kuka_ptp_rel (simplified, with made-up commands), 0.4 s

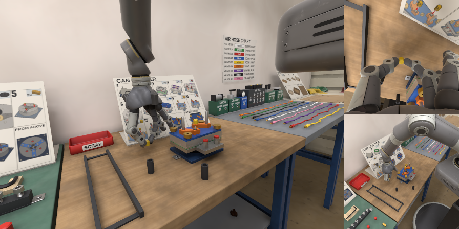R joints -73 55 -37 106 41 44 45, 446 358 53, 1 0 -100, 59 -81 0, 11, tips 0 -19 176, 30 110 169, 0 15 178, -30 110 169. Torso joints 900. Base. Camera -57 367 241, 96 -19 -22, -21 -98 -6

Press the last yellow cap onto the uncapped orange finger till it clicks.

PTP_REL {A1 -2.56, A2 -11.63, A3 -4.82, A4 10.85, A5 -5.85, A6 0.17, A7 -2.72}
GRIP(0.0)
SET_index({index_x 0.0, index_y -6.7, index_z 4.1})
SET_ring({ring_x 0.0, ring_y -6.5, ring_z 4.0})
